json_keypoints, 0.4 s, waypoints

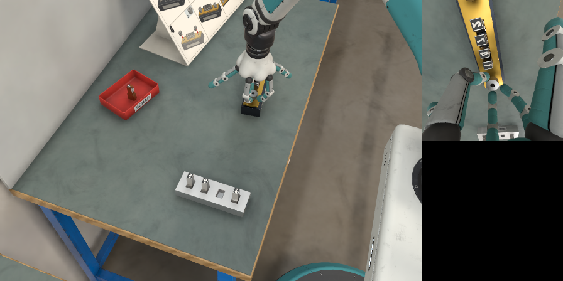R 484 -369 925, 0 0 -100, -51 86 0, 31, tips 0 -23 147, 112 -36 130, 14 19 147, -14 19 147, -113 -37 129. Base. Camera 305 443 1783, 21 -57 -80, -94 -35 0
{"arm": {"points": [484.6, -369.5, 1045.0, 497.3, -391.4, 925.0, 471.2, -347.3, 925.1], "thumb": [0.0, -23.0, 146.7], "index": [112.2, -36.2, 129.6], "middle": [14.0, 19.4, 146.8], "ring": [-14.3, 19.2, 146.7], "little": [-113.0, -37.0, 128.9]}, "base": [0.0, 0.0, 0.000]}

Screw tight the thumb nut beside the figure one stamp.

{"arm": {"points": [484.5, -369.4, 1044.9, 495.3, -388.4, 924.8, 472.5, -350.0, 924.9], "thumb": [0.0, -19.0, 146.7], "index": [112.2, -36.2, 129.5], "middle": [12.5, 17.9, 146.8], "ring": [-12.8, 17.8, 146.7], "little": [-113.2, -37.1, 128.8]}}
